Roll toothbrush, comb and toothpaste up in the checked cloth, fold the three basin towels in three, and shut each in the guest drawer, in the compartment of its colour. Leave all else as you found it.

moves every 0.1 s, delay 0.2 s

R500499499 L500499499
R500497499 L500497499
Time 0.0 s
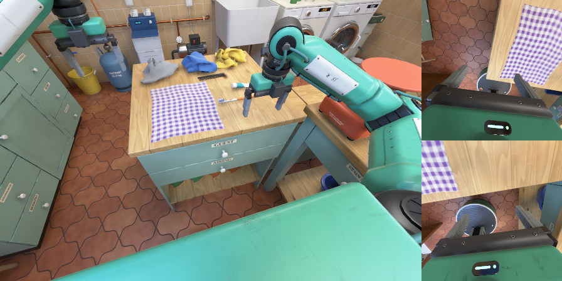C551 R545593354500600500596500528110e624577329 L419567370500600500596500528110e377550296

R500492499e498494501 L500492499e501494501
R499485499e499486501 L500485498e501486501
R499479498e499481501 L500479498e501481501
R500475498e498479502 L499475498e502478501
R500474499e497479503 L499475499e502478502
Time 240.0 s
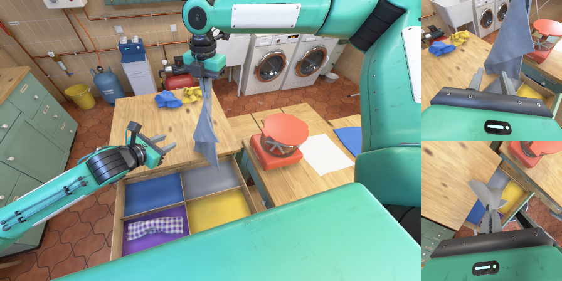C551 R499583362504600499585496447003e588525345 L466616342546548575579515441040e363609254

R498498503501519501500 L509500501503495497500
R499499503501519502500 L509500501503496497500
R498499503501519502500 L509500501502496496500
R498498503501519501500 L510500501502495496500
R498498503500518501500 L510500501503495497500
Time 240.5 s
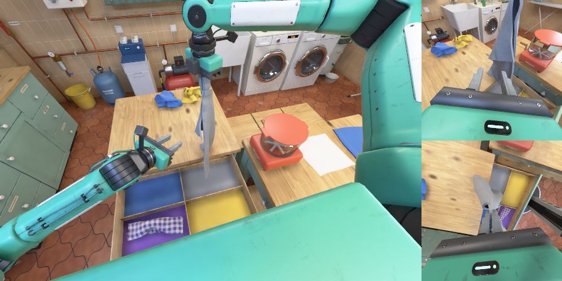C551 R497583364502600499561499421003e587523344 L470616343543542580585512448040e369618254

R498498503500518501500e496496499 L509500501503496497500
R498499502501515501500 L507500500502497497500
R498499501501511500500 L505500500501498498500
hold
R500499499500502500500
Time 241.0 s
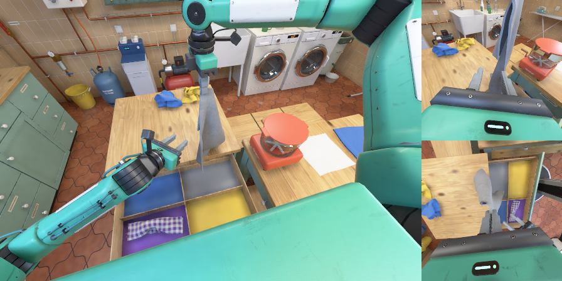C551 R496582366500600500534500406003e586521343 L475616344539537584589509455040e377627254

hold
L501499498
hold
hold
hold
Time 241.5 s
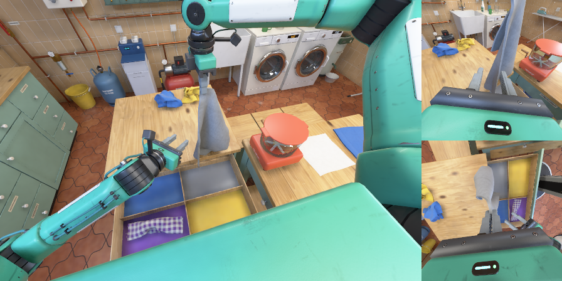C551 R496582366500600500531500405003e586521344 L475616344539536585589509455040e378628254

R500499498 L501499498
hold
hold
hold
hold
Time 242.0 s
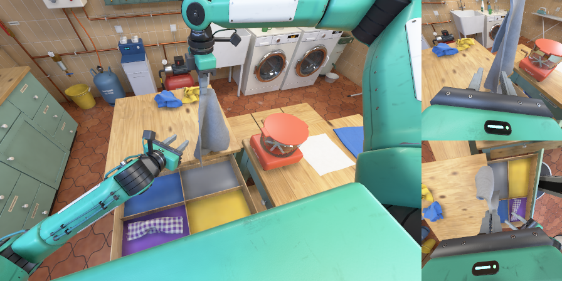C551 R496582366500600500531500405003e586521344 L475616344539536585589509455040e378628254

hold
hold
hold
hold
hold
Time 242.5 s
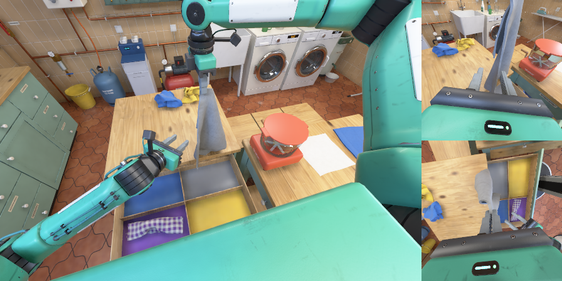C551 R496582366500600500531500405003e586521344 L475616344539536585589509455040e378628254

hold
hold
hold
hold
hold
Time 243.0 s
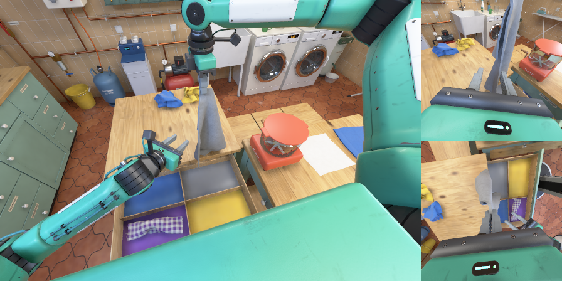C551 R496582366500600500531500405003e586521344 L475616344539536585589509455040e378628254

hold
hold
hold
hold
hold
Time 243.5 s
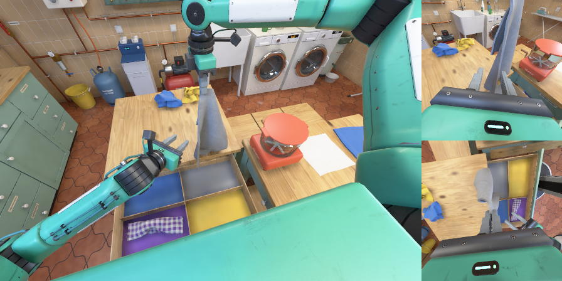C551 R496582366500600500531500405003e586521344 L475616344539536585589509455040e378628254

hold
hold
hold
hold
hold
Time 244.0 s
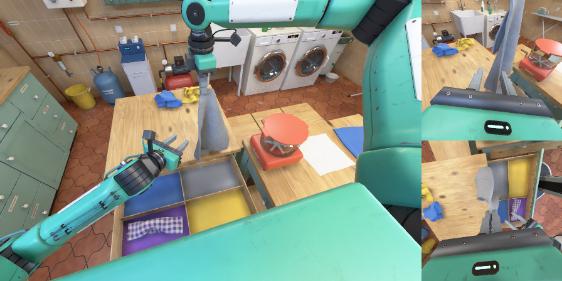C551 R496582366500600500531500405003e586521344 L475616344539536585589509455040e378628254

hold
hold
hold
hold
hold
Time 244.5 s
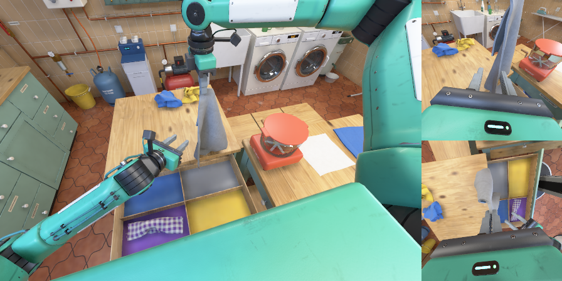C551 R496582366500600500531500405003e586521344 L475616344539536585589509455040e378628254

hold
hold
hold
hold
hold
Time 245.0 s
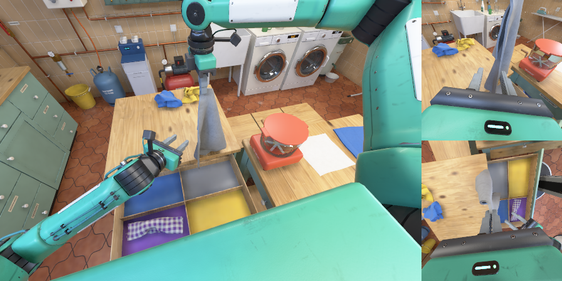C551 R496582366500600500531500405003e586521344 L475616344539536585589509455040e378628254

hold
hold
hold
hold
hold
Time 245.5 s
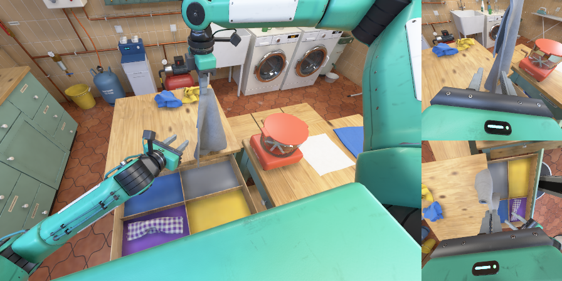C551 R496582366500600500531500405003e586521344 L475616344539536585589509455040e378628254

hold
hold
hold
hold
hold
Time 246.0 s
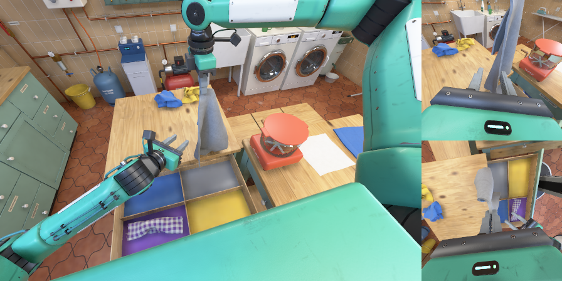C551 R496582366500600500531500405003e586521344 L475616344539536585589509455040e378628254

hold
hold
hold
hold
hold
hold
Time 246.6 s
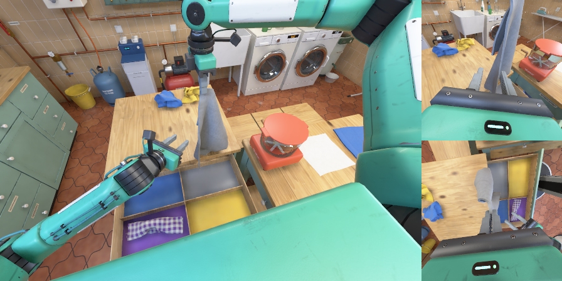C551 R496582366500600500531500405003e586521344 L475616344539536585589509455040e378628254

hold
hold
hold
hold
hold
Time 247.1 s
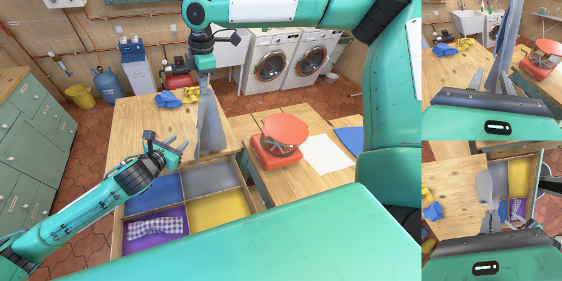C551 R496582366500600500531500405003e586521344 L475616344539536585589509455040e378628254

hold
hold
hold
hold
hold
hold
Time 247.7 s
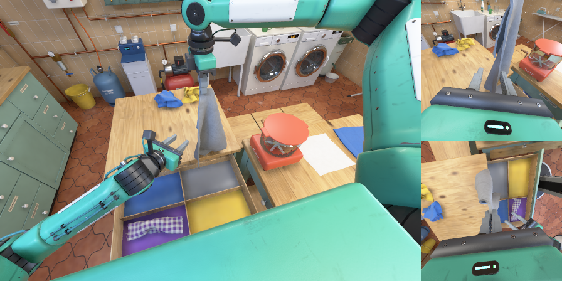C551 R496582366500600500531500405003e586521344 L475616344539536585589509455040e378628254

hold
hold
hold
hold
hold
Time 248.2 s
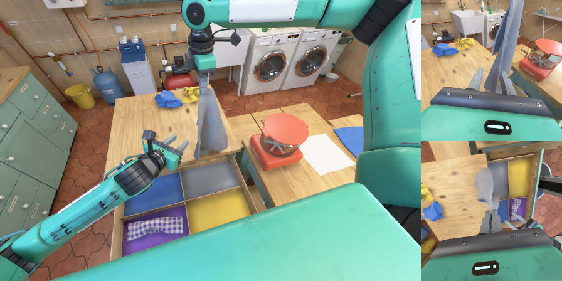C551 R496582366500600500531500405003e586521344 L475616344539536585589509455040e378628254

hold
hold
hold
hold
hold
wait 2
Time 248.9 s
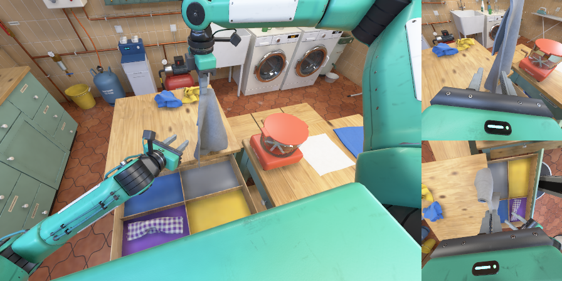C551 R496582366500600500531500405003e586521344 L475616344539536585589509455040e378628254

hold
hold
hold
hold
hold
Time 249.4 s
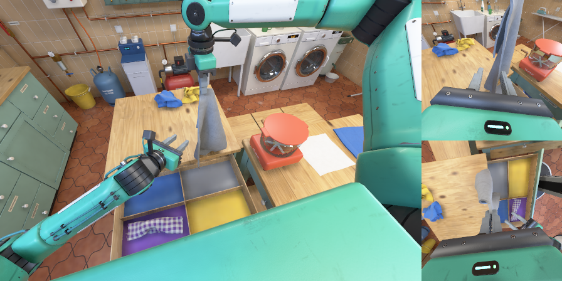C551 R496582366500600500531500405003e586521344 L475616344539536585589509455040e378628254

hold
hold
hold
hold
hold
hold
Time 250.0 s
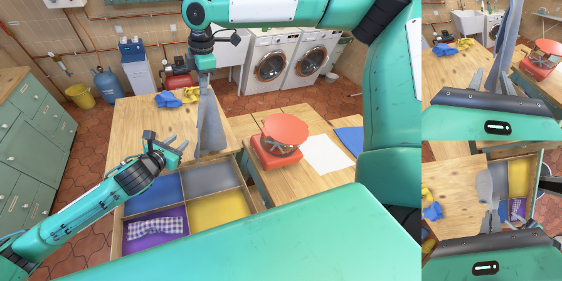C551 R496582366500600500531500405003e586521344 L475616344539536585589509455040e378628254

hold
hold
hold
hold
hold
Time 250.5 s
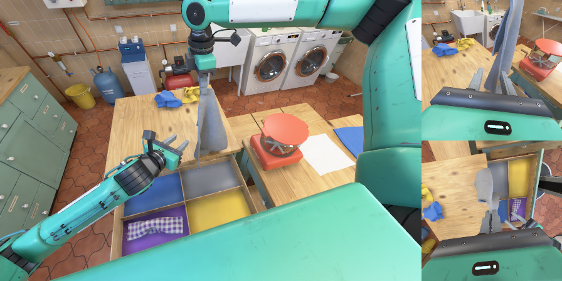C551 R496582366500600500531500405003e586521344 L475616344539536585589509455040e378628254

hold
L502500505499501499503
L505501512498503499500e498491513
R501499499 L509502520497506499496
L512503525497508499500
L513504527496509498500
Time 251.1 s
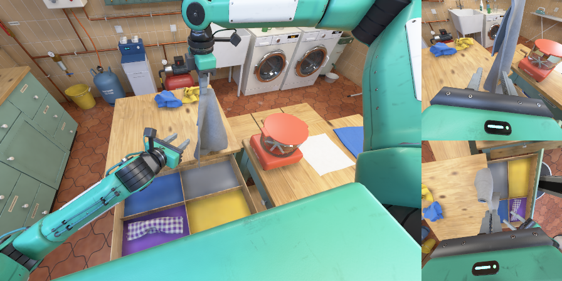C551 R496582366500600500531500405003e586521344 L476617347541537583588507454043e378626256

L512504527496509498500
L511503525496507499500
L512505522497506500500
L512507518
L512508516
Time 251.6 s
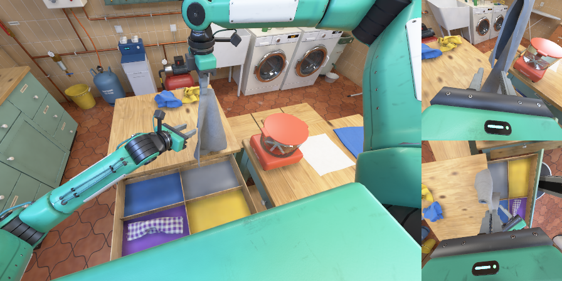C551 R496582366500600500531500405003e586521343 L483619361554541574581501441038e379618269

L512508514
L512507513
L509505510
L506504507
L503501503
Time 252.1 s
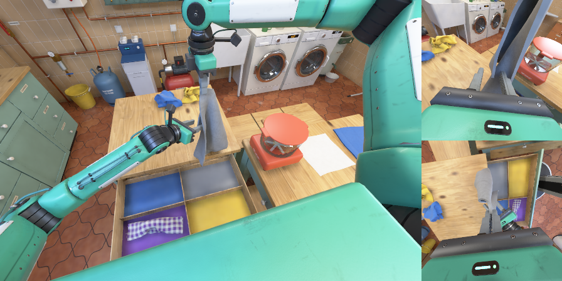C551 R496582366500600500531500405003e586521343 L489624371556542571579500438038e385618276

L501500500
hold
hold
hold
hold
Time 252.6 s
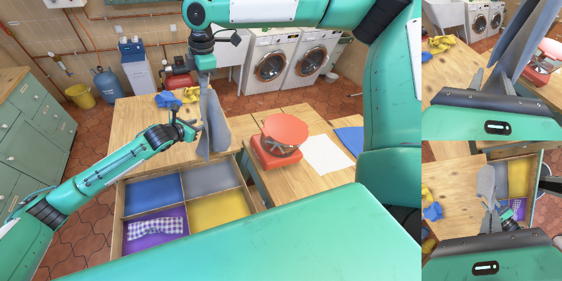C551 R496582366500600500531500405003e586521343 L491625373556542571579501438038e388619278

L499499499
hold
hold
hold
hold
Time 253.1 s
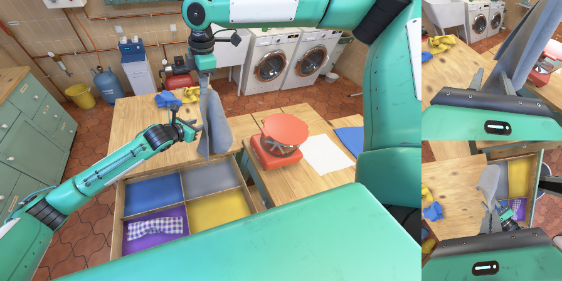C551 R496582366500600500531500405003e586521343 L491625373556542571579501438038e387619278

hold
hold
hold
hold
hold
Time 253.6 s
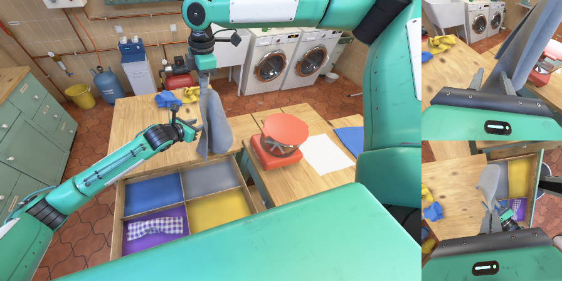C551 R496582366500600500531500405003e586521343 L491625373556542571579501438038e387618278

hold
hold
hold
hold
hold
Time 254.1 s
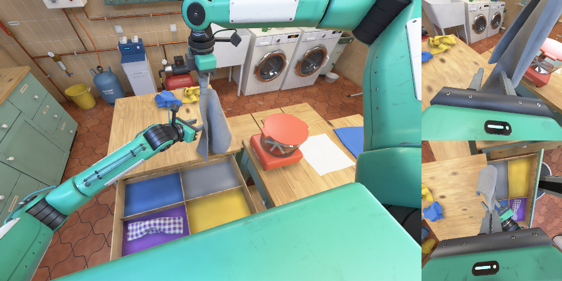C551 R496582366500600500531500405003e586521343 L491625373556542571579501438038e387618278

hold
hold
hold
hold
hold
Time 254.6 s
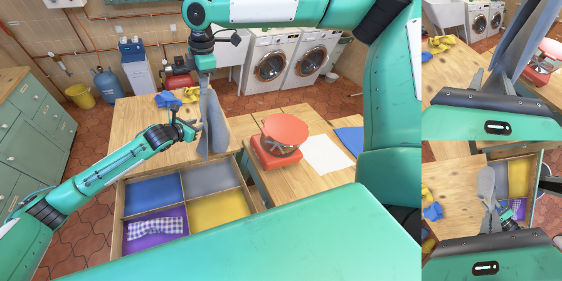C551 R496582366500600500531500405003e586521343 L491625373556542571579501438038e387618278

hold
hold
hold
hold
hold
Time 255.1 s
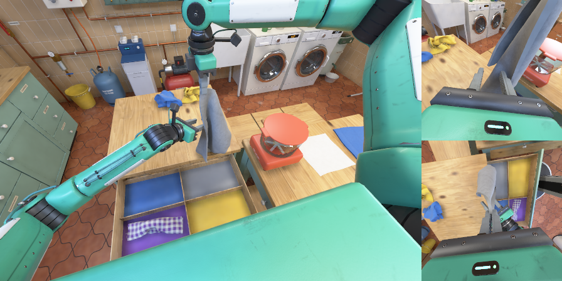C551 R496582366500600500531500405003e586521343 L491625373556542571579501438038e387618278

hold
hold
hold
hold
hold
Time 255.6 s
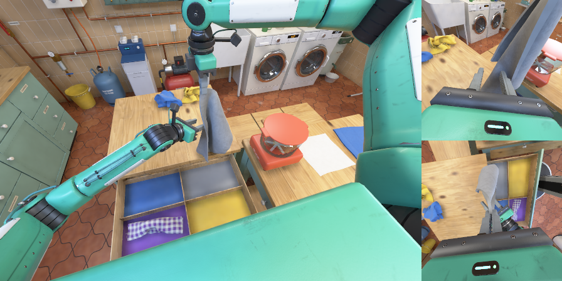C551 R496582366500600500531500405003e586521343 L491625373556542571579501438038e387618278

hold
hold
hold
hold
hold
hold
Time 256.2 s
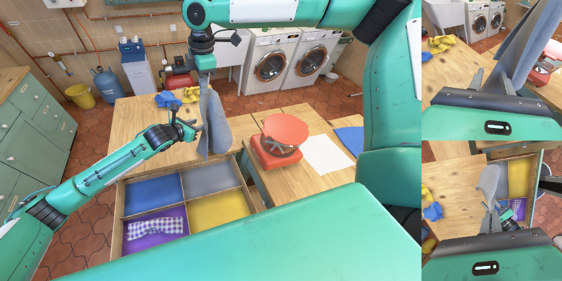C551 R496582366500600500531500405003e586521343 L491625373556542571579501438038e387618278

hold
hold
hold
hold
hold
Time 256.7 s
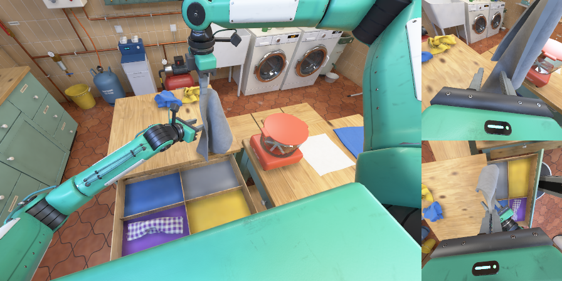C551 R496582366500600500531500405003e586521343 L491625373556542571579501438038e387618278

hold
hold
hold
hold
hold
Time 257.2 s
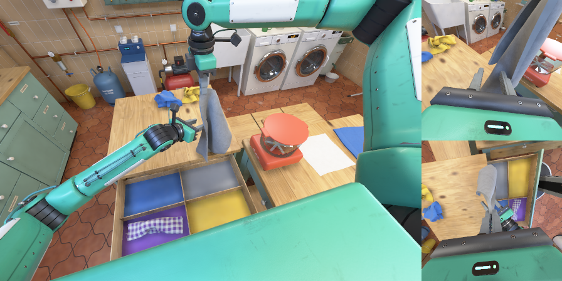C551 R496582366500600500531500405003e586521343 L491625373556542571579501438038e387618278

hold
hold
hold
hold
hold
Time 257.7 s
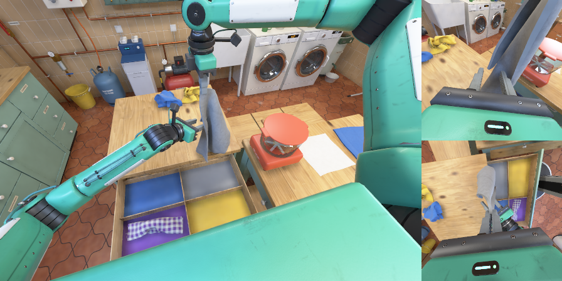C551 R496582366500600500531500405003e586521343 L491625373556542571579501438038e387618278

L499498498500499499492
L498498497
L496497496500498500500
L495496496500497501500
L495497495500497500500
L496497495500497500500
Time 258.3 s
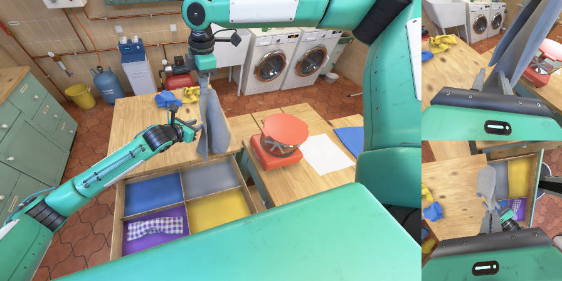C551 R496582366500600500531500405003e586521343 L490624372555542572580500440030e387619277

L495497495500497500500
L495496495500497500500
L495496495501497500500
L496496495501497500500
L495497496500497500500e499500498
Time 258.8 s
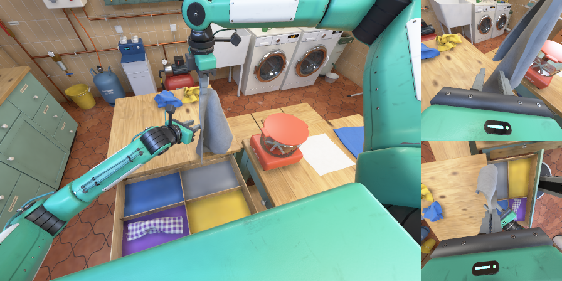C551 R496582366500600500531500405003e586521343 L487623370550542575583500444030e387621274

L495497496500497500500e499499499
L496497496500497500500
L498498496
L499498498500499500500
hold
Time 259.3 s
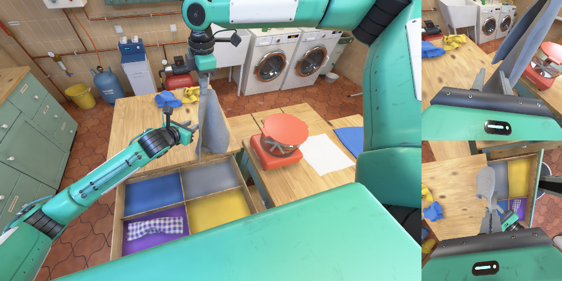C551 R496582366500600500531500405003e586521343 L485622369546542578586500449030e387623272

hold
hold
hold
hold
hold
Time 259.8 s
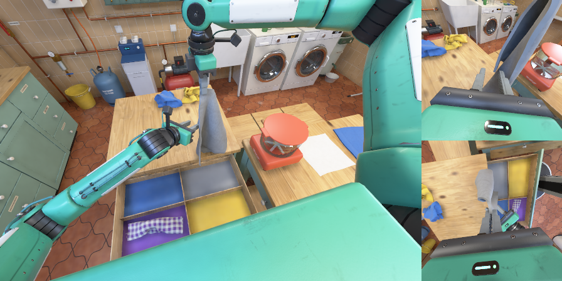C551 R496582366500600500531500405003e586521343 L484622368545542578587500450030e387623272

hold
hold
hold
hold
hold
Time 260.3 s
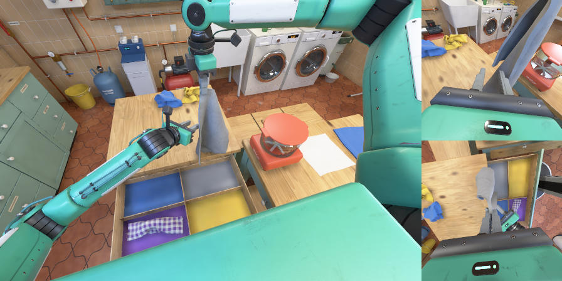C551 R496582366500600500531500405003e586521343 L484622368545542578587500450030e387623272

hold
hold
hold
hold
hold
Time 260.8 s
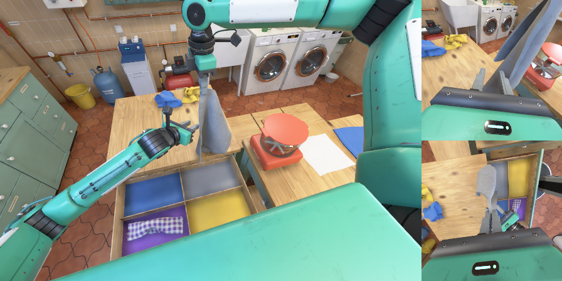C551 R496582366500600500531500405003e586521343 L484622368545542578587500450030e387623272

hold
hold
hold
hold
hold
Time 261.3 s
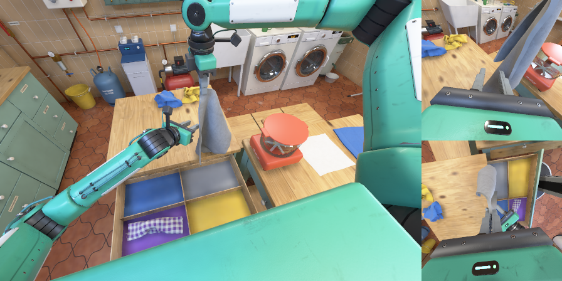C551 R496582366500600500531500405003e586521343 L484622368545542578587500450030e387623272

hold
hold
hold
hold
hold
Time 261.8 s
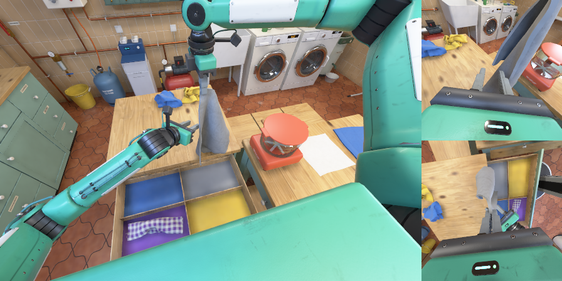C551 R496582366500600500531500405003e586521343 L484622368545542578587500450030e387623272

hold
hold
hold
hold
hold
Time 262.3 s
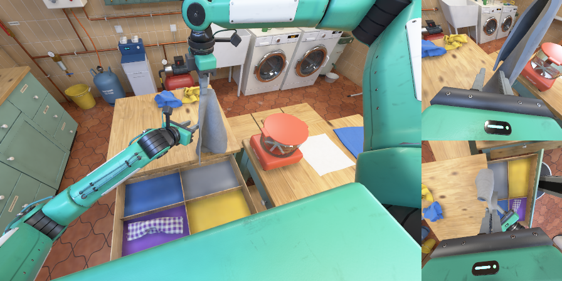C551 R496582366500600500531500405003e586521343 L484622368545542578587500450030e387623272

L500499499500502500496
L500499499500504500500
L500500500500507500500
L500501501500510500500
L500500501500511500500
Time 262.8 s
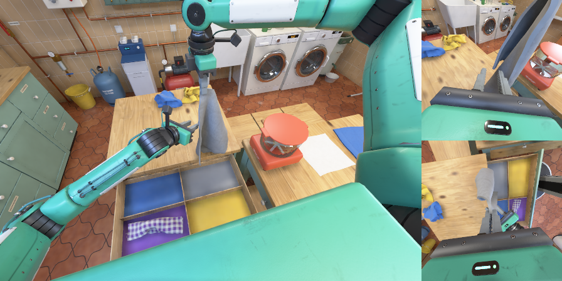C551 R496582366500600500531500405003e586521343 L484622368548542577585500447026e385622272

L500500501500510500500
L501500500499510500500
L501500500499511500500
L500500501500511500500
L500500500500510500500
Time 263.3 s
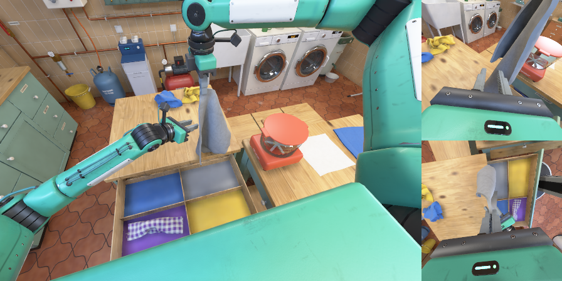C551 R496582366500600500531500405003e586521343 L485622369561543567574500433026e379612275

L499499500500508500500
L500499500500505500500
L501499499500503500500
L501499498
hold
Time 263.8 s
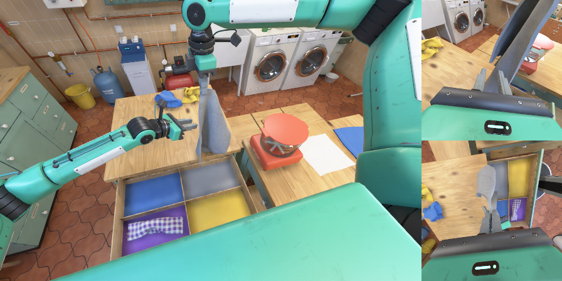C551 R496582366500600500531500405003e586521343 L485623370571543556562500422026e374600280

hold
hold
hold
hold
hold
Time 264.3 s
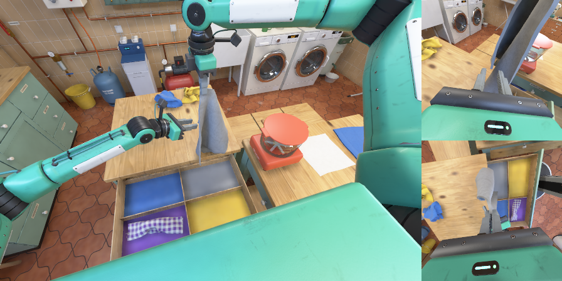C551 R496582366500600500531500405003e586521343 L485623370571543555562500421026e374599280

L501499498
hold
hold
hold
hold
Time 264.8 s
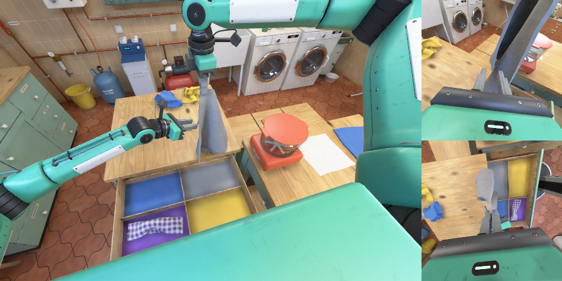C551 R496582366500600500531500405003e586521343 L485623370571543555562500421026e374599280

hold
hold
hold
hold
hold
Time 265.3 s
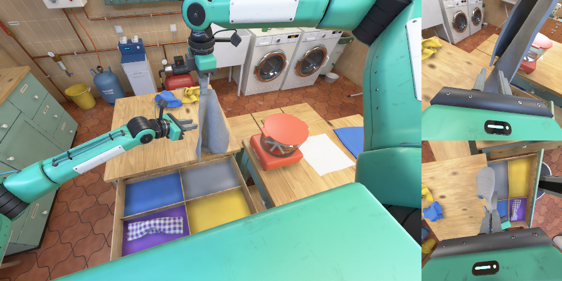C551 R496582366500600500531500405003e586521343 L485623370571543555562500421026e374599280

hold
hold
hold
hold
hold
